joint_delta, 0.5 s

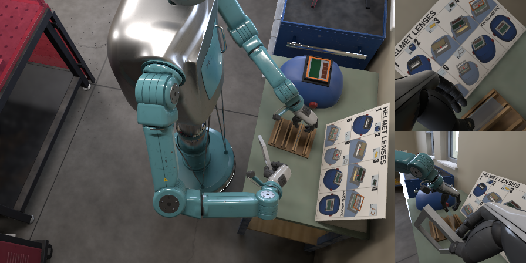R joints 12 48 -21 91 96 -67 -23, 368 -246 1083, -37 46 -81, 78 62 0, 0, tips 16 40 123, 21 53 125, 2 51 124. L joints 28 -1 -52 68 -6 -59 47, 476 -13 970, 0 0 -100, -99 15 0, 22, tips 15 -28 124, 21 -66 125, 4 -65 125. Torso joints 566. Base. Camera 275 -651 2244, -15 38 -91, 97 24 -6

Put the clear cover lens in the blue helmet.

R500501500501501500501500t505536479i498477488m503491496 L507492484438495550524496t500499501i500501500m500500501
